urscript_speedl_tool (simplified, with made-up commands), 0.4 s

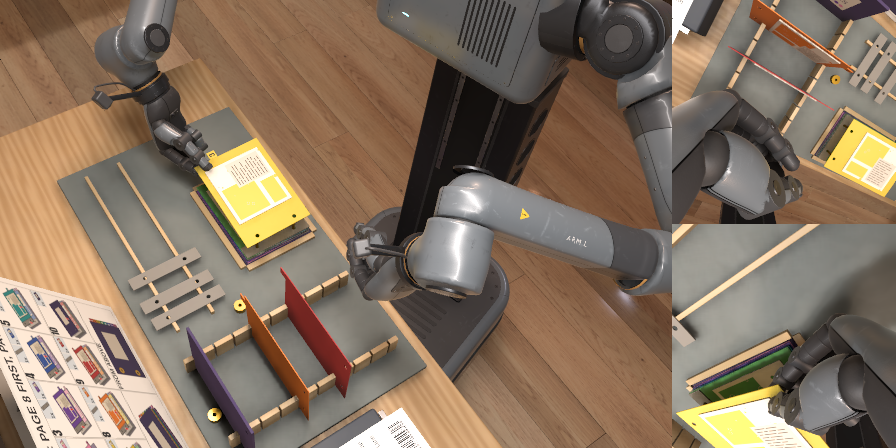R -155 1007 784, 78 23 -58, -17 97 15, 0, tips 17 42 123, 24 54 125, 6 54 124, -14 43 56. L 86 834 537, -30 36 88, 5 -92 39, 5, tips 17 -36 124, 24 -58 124, 6 -58 124, -14 -58 121. Camera 1091, 5 83 56, 100 -6 0

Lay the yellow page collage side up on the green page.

right: speedl(in_tool([-0.002, 0.012, 0.001, -0.01, 0.03, -0.03]), a=5)
right: rq_move(255)
right: set_thumb([0.000, 0.000, 0.000])
right: set_index([0.000, 0.000, 0.000])
right: set_middle([0.000, 0.000, 0.000])
right: set_ring([0.000, 0.000, 0.000])
left: speedl(in_tool([0.000, 0.000, 0.000, 0.00, 0.00, 0.00]), a=5)
left: rq_move(241)
left: set_thumb([0.000, 0.000, 0.000])
left: set_index([0.000, 0.000, 0.000])
left: set_middle([0.000, 0.000, 0.000])
left: set_ring([0.000, 0.000, 0.000])
